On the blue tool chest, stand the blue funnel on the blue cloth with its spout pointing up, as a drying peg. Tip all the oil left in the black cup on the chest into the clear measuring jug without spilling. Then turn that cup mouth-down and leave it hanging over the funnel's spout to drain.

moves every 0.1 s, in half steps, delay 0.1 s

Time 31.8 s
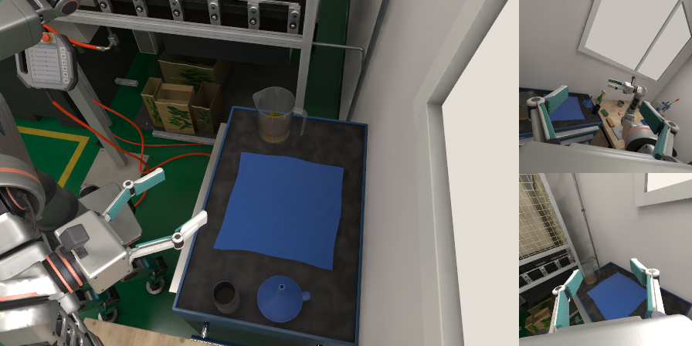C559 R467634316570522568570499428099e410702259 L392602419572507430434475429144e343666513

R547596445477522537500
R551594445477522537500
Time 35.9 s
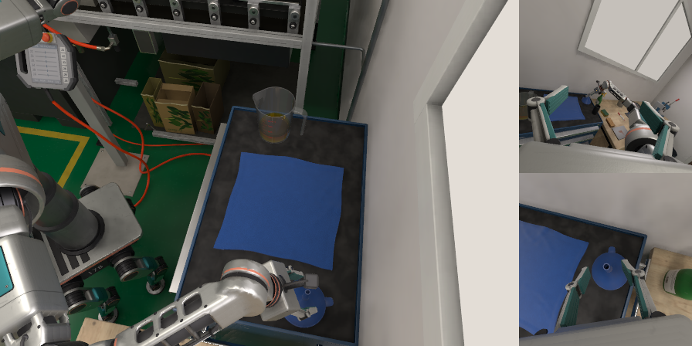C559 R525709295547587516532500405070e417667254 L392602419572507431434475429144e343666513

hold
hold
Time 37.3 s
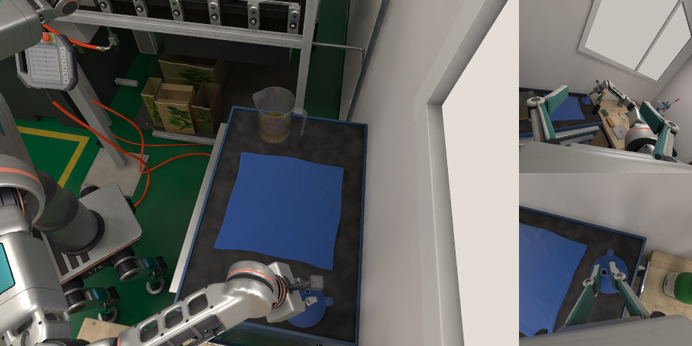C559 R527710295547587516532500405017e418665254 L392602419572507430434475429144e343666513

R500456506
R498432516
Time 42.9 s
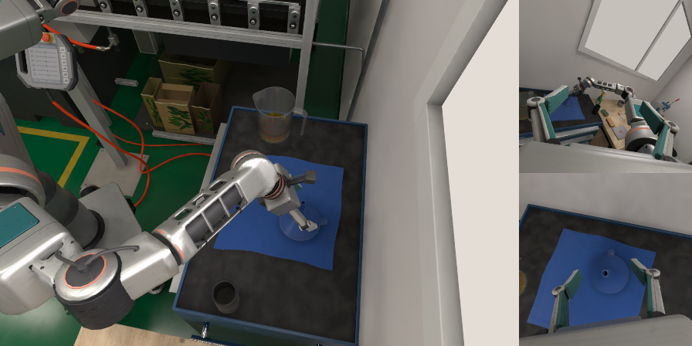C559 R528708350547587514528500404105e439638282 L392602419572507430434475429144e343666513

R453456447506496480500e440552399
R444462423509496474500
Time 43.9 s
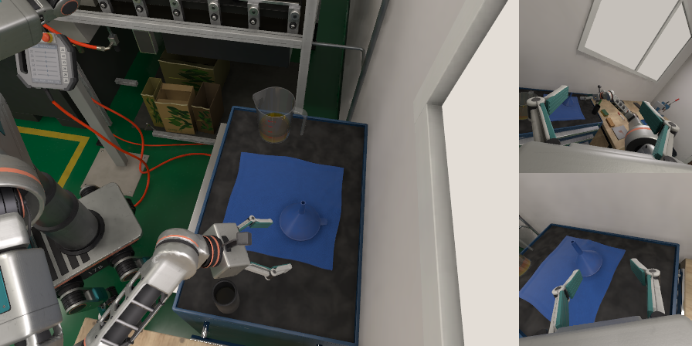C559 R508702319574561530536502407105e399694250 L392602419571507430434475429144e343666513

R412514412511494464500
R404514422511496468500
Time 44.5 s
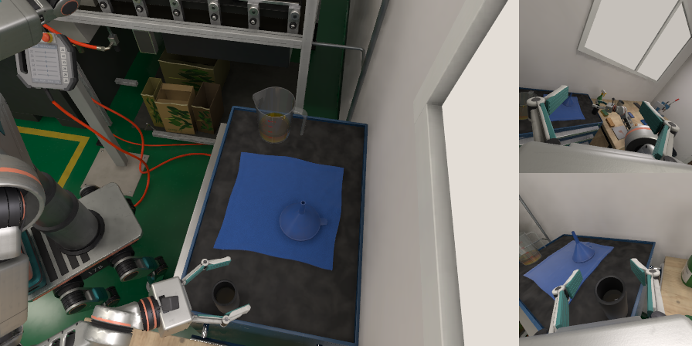C559 R483706298585536538541500409105e353721258 L392602419571507430434475429144e343666513

R407518458
R425522466
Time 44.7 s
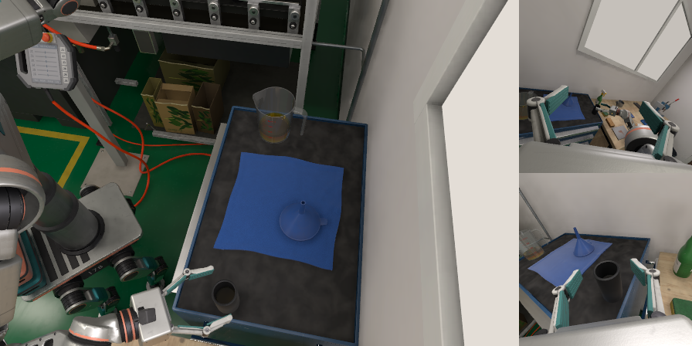C559 R473707293586534538541500409105e341721261 L392602419571507430434475429144e343666513

R445524475
R468518485
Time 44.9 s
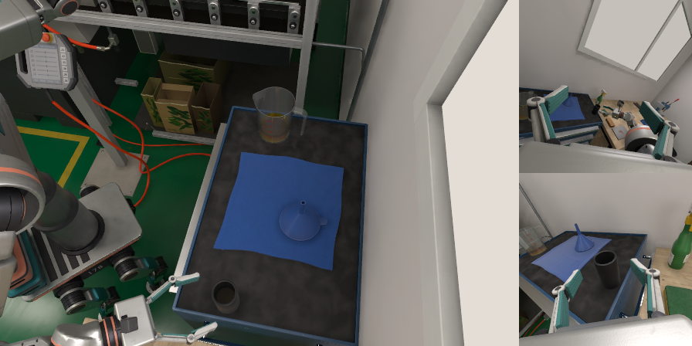C559 R464710289586534538541500409105e330721265 L392602419571507430434475429144e343666513

hold
hold
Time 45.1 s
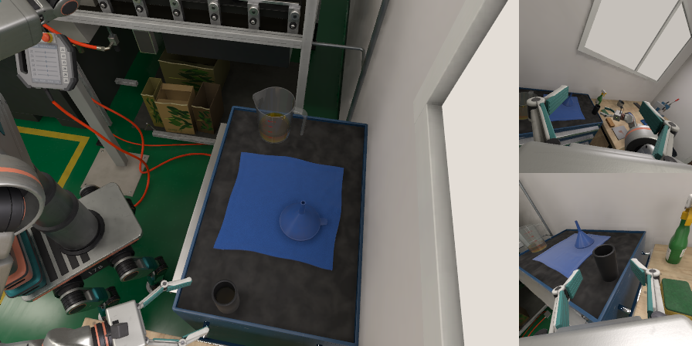C559 R462711288586534538541500409105e328721266 L392602419572507430434475429144e343666513

hold
hold
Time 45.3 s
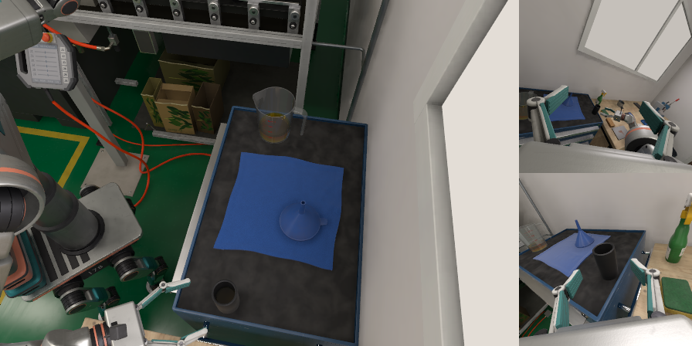C559 R462711288586534539541500409105e328721266 L392602419572507430434475429144e343666513

R518510508502500494500
R538518517506500486500
R557526525511500478500
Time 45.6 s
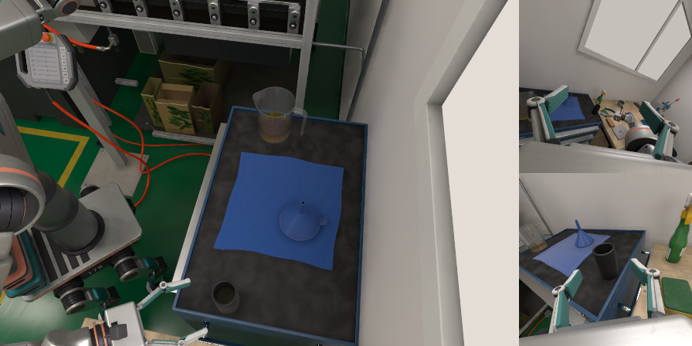C559 R462711289586534539541500409105e328721267 L392602419572507431434475429144e343666513

R567526530513502476500
R567524530511502476500
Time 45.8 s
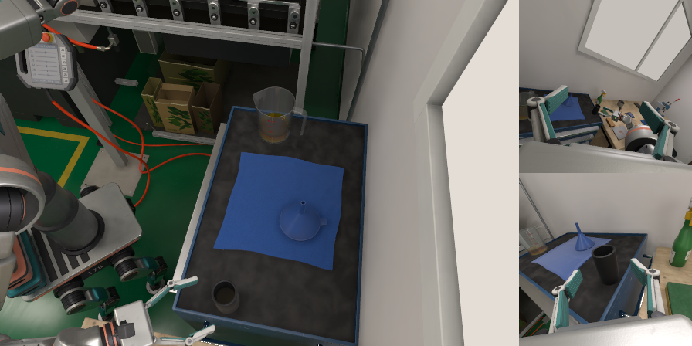C559 R467714291588527540541500409105e331726270 L392602419572507431434475429144e343666513

R561518530509502478500
R549514523506500484500
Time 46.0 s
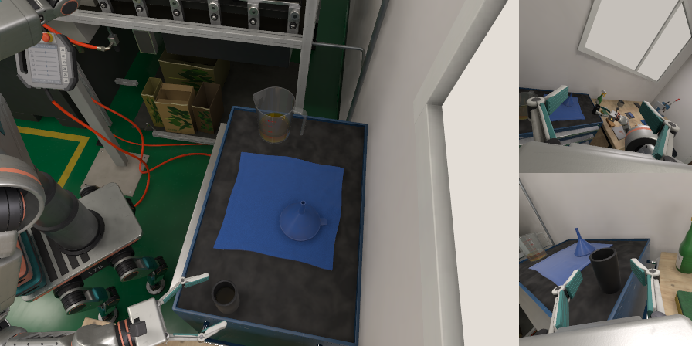C559 R473716293590519540541500409105e336732275 L392602419572507431434475429144e343666513

R536510517
R520506508502500496500
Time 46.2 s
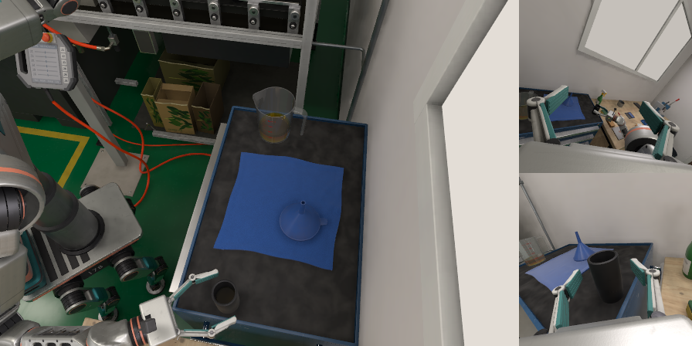C559 R478717296591513540541500409105e339736279 L392602419572507431434475429144e343666513

hold
R502500500
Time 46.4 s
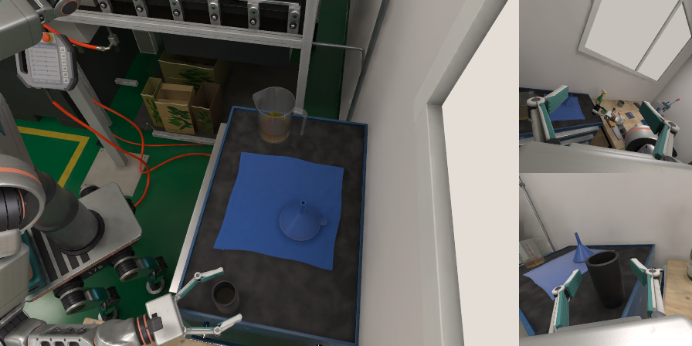C559 R481718297591511541541500409105e342737279 L392602419572507431434475429144e343666513

hold
hold
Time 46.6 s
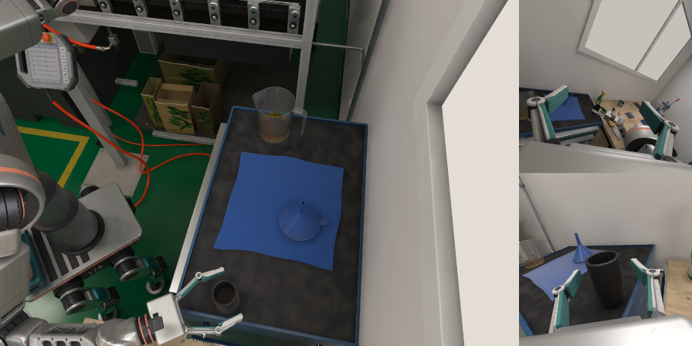C559 R481718297591511541541500409105e342737280 L392602419572507431434475429144e343666513

hold
R500500500500500500460
R500500500500500500460
R500500500500500500460
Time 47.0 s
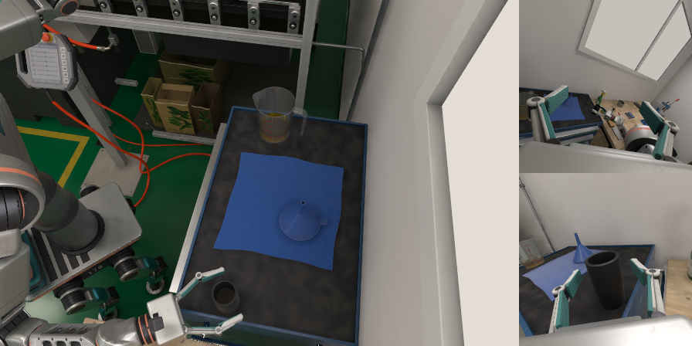C559 R481718297591511541541500409105e342737280 L392602419572507431434475429144e343666513

R500500500500500500460
R500500500500500500460
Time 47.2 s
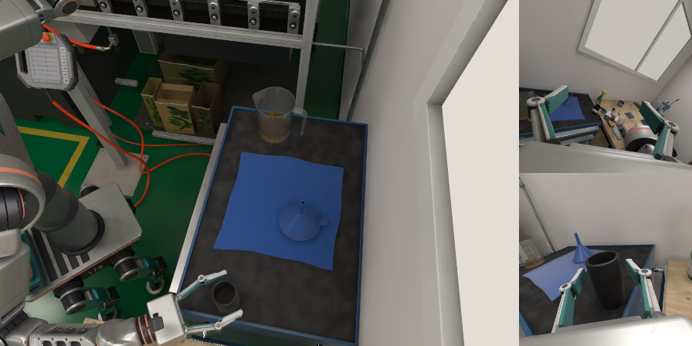C559 R481718297591511541541500409074e342737280 L392602419572507430434475429144e343666513

R500500500500500500460
R500500500500500500460
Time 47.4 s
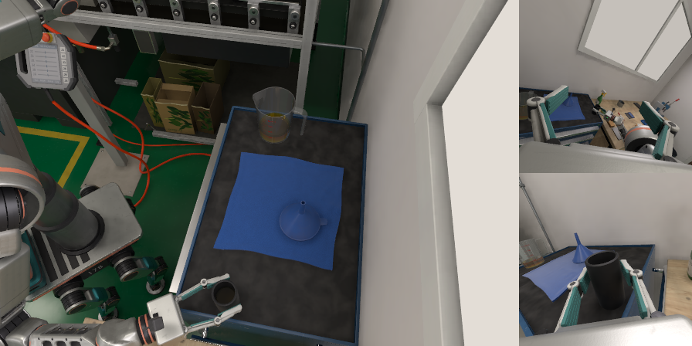C559 R481718297591511541541500409065e342737280 L392602419572507430434475429144e343666513

R500500500500500500490
R500496500500500500490
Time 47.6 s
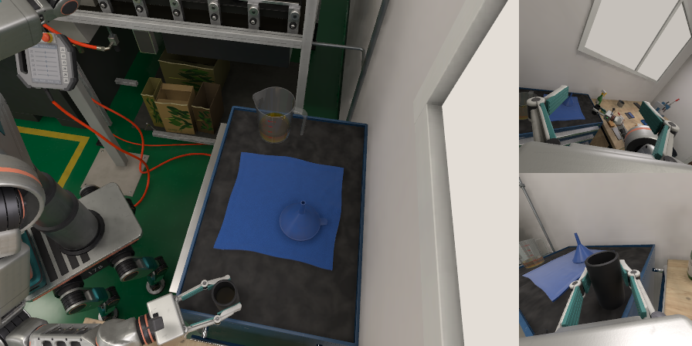C559 R481718297591511541541500409058e342737280 L392602419572507430434475429144e343666513

R500480502500500500490
R500456504500498500500
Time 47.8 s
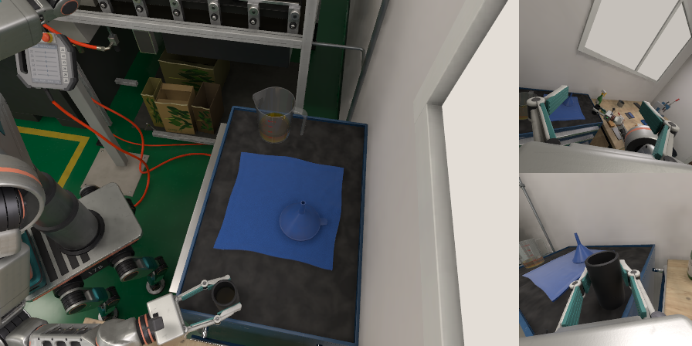C559 R481718297591511541541500409058e342737280 L392602419572507430434475429144e343666513

R500426510500496500500
R498406518500492500500
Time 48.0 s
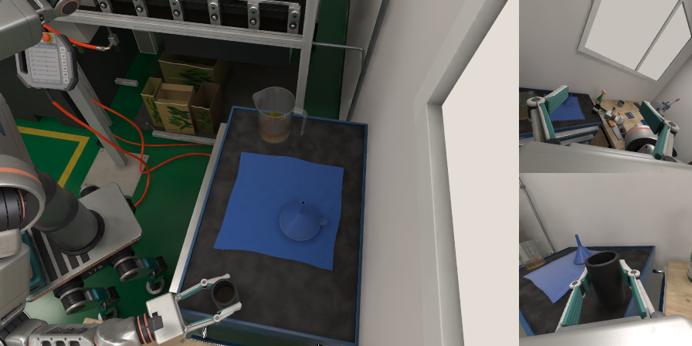C559 R481715297591511541541500409058e343736278 L392602419572507430434475429144e343666513

R497390532500486500500
R495386548500480500500
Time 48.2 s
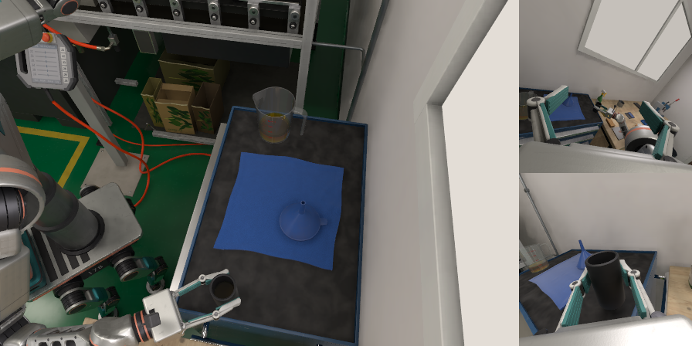C559 R481705299589511543544500410058e347733272 L392602419572507430434475429144e343666513

R492390566500474498500
R490398580500472498500
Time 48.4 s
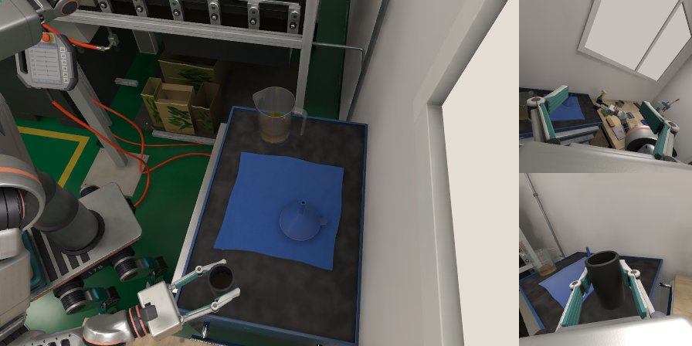C559 R481697302587511548548500412058e350731269 L392602419572507430434475429144e343666513

R490408594500470498500
R489420604500470500500
